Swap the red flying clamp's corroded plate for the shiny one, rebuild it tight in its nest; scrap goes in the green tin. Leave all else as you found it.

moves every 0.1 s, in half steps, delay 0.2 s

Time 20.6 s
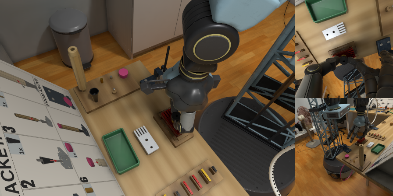C556 R528627322500600501476499597020t500477676i530609669m500520677r470609668e583455323

R498500500500394500500i500493504r500492504
R500500500500394500500r500491504
R500500500500394498500
R500500500500394498500
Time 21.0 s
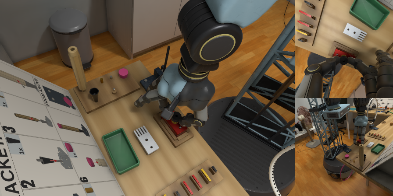C556 R528627322500600501408499540020t500477676i530600675m500520677r470598674e579454334

R500500500498394498500i500498501
R500498500498394500500e484502553
R500500500500394500500
R500500500500396500500
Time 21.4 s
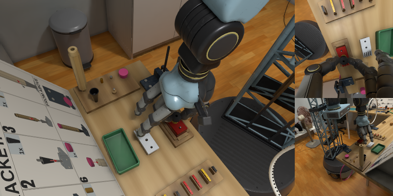C556 R528627321500600500408500460020t500477676i530598675m500520677r470595676e576454344

R500500500500396498500
R500500500500394498500
R500500500500394500500
R502500500500394500500e484512555
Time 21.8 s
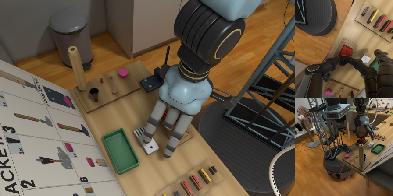C556 R529627321500600501456501410020t500477676i530598676m500520677r470595676e574455351

R502500500500394500500
R500500500500394498500
R502500500500396498500
R502500502500398500500
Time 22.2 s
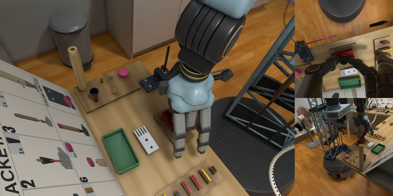C556 R529626321500600501545501411020t500477676i530598676m500520677r470595676e570458365

R500500502498400500500
R500500500500402500500
R500500500500404500500
R502500500500404500500e482526555
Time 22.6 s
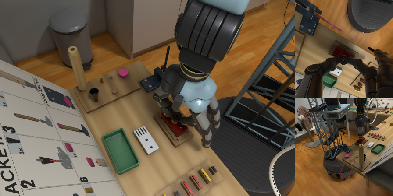C556 R529627322500600500591500458020t500477676i530598676m500520677r470595676e567461373

R500500502500404500500
R500500502500406498500
R500500500500412500500
R500500500500430500500
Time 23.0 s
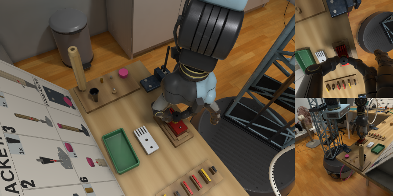C556 R529626322500600500595500530020t500477676i530598676m500520677r470595676e564466384

R502500500500450500500
R500500500500470500500
R500500500500484500500e497510516
R500500500500492500500
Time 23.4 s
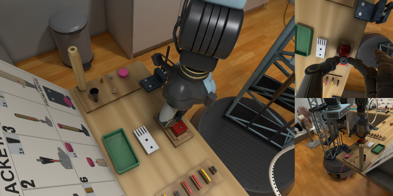C556 R529626322500600500569500572020t500477676i530598676m500520677r470595676e561471392

hold
hold
R500500500500502500500t500507498m500490497
R500500500500506500500t500502499m500497499
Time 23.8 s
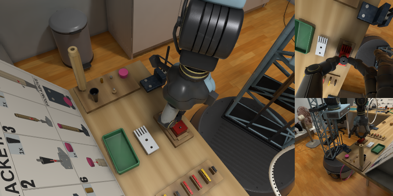C556 R529626322500600500566500575020t500477676i530598676m500520677r470595676e561472394

R500500500500512500500t500499500m500501500
R502500500500518500500
R502500500500532500500t500499500m500501500
R502500500500550500500t500499500m500501500
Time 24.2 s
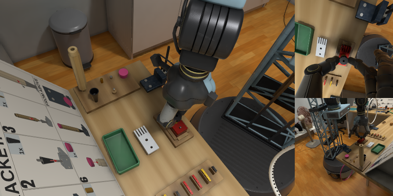C556 R529626322500600500573500569023t500475676i530598676m500521678r470595676e561471392

R500500500500570500500t500497500i500502499m500503500r500502499
R500500500500586500500t500495500i500511494m500505500r500512494
R500500500500594500500t500495499i500516490r500520489
R500498500500596500500t500497500i500520487r500517490e514476455
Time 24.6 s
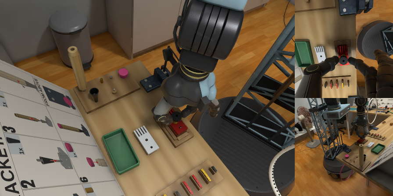C556 R529627322500600500597500525028t500473676i530601674m500524678r470598674e563467384

R500498500500596500500t500499500r500514490
R500500498500596500500t500501500i500511491r500511492
R500500498500596500500t500501500r500508494
R500500500500598500500i500504496r500506496
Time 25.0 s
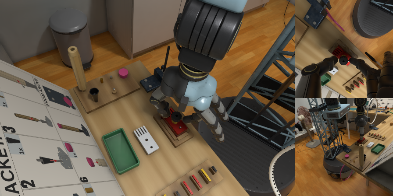C556 R529627322500600500588500453033t500470676i530620661m500527678r470619662e567461374

R500498500500602500500
R500498498502604500500e516486451
R500498498502604500500i500501499r500501499
R498500500500606500500
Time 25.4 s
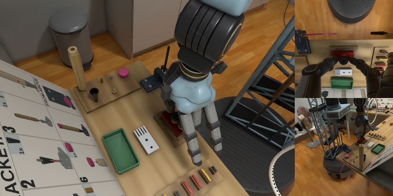C556 R529626321500600500530500405033t500470676i530624657m500527678r470623659e570458363

R498500500500606502500
R500500500500606500500
R500500500500606500500
R500500502500606500500
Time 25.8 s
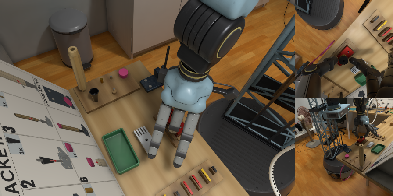C556 R529627321500600500451500413033t500470676i530625657m500527678r470623658e574455352

R500498500500604500500
R500498500502604500500
R500500502502606500500e512498459
R500502500500606502500
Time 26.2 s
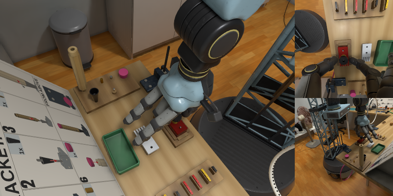C556 R528626322500600500403500476033t500470676i530625657m500527678r470623658e577454342

R500500502500606502500
R500500500500606500500
R502500500500604500500
R502500502500604500500
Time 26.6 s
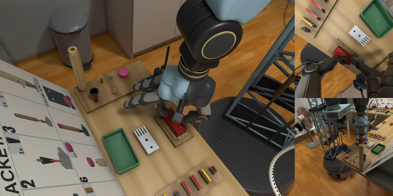C556 R528626322500600500416500555033t500470676i530625657m500527678r470623658e579454334

R502500500502606500500
R500500500502606500500
R500500498500606502500
R502498500500606502500e514506459
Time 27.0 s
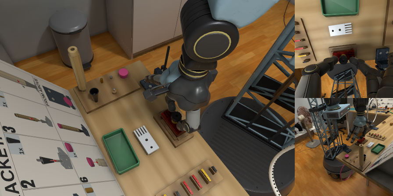C556 R528627322501600500472500596033t500470676i530625657m500527678r470623658e582455326

R502500500500604500500
R500502500500604500500
R500500500502604500500
R502498500502604500500
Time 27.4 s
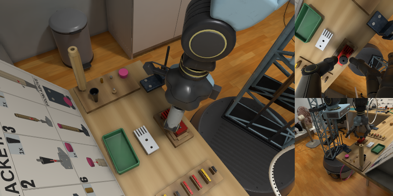C556 R529627322500600499559500581033t500470676i530625657m500527678r470623658e586457314

R500500498500596500500
R500502500500574500500
R500500500500550500500e507508478
R502500500500530500500
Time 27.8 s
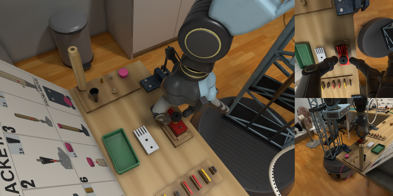C556 R529626322500600500597500523033t500470676i530625657m500527678r470623658e589460303

R500500500502516500500
R500500500502508500500
R500500500
hold
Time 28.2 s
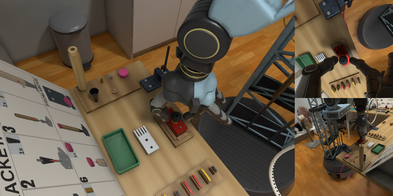C556 R529626322500600500600500507033t500470676i530625657m500527678r470623658e590461301

hold
R500500500500496500500t500502500m500498500r500501499
R500500500500494500500t500505500m500495500
R500500500500490500500
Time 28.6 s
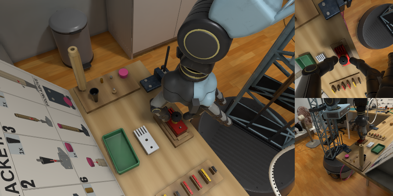C556 R529626322500600500600500508032t500471676i530625657m500527678r470623658e590461301

R500498500500482500500t500505500m500495500
R500498502500466500500t500505500m500495500r500502498
R500500502500450500500t500501500m500499500
R500500500500426500500t500503499i500498502m500495498r500501499
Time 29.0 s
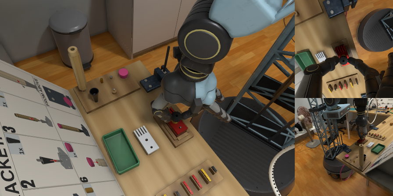C556 R529626322500600501598500519023t500475676i530625657m500521678r470623659e590461302

R500500500500408500500t500507497i500495505m500489496r500497502
R500500500500398498500t500510496i500493506m500487495r500493505
R500500500500394498500i500492506r500492506e480486557
R500498500498394500500i500492506m500486495r500495504
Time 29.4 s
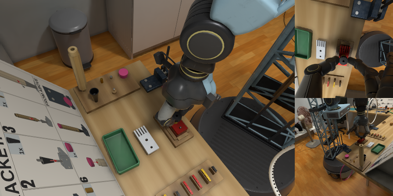C556 R529626322500600501571500571020t500476676i530622659m500520678r470618663e587458309

R500498502498394500500i500492506r500498501
R498500500500394500500i500492505
R498500500500394498500t500509497i500492505r500499500
R500498500500394498500i500492505r500495503
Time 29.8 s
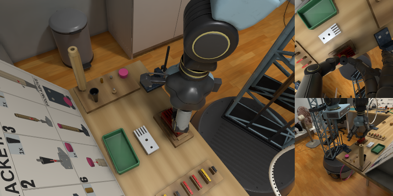C556 R528626322500600500496500600020t500477675i530612667m500520677r470609670e584455321

R500498500500394500500i500492505r500493504
R500500500498394500500i500492505r500493504
R500500500498394498500
R500498500500394498500i500496502r500496502
